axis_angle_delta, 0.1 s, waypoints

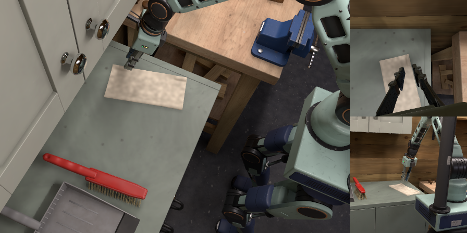R 629 8 63, 30 6 -95, 27 -96 3, 27. Camera 348 583 981, 8 -44 -89, -92 -38 10

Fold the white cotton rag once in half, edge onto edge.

position: -5.5 0.2 0.8; rotation: -0.04 1.00 0.08 4.7
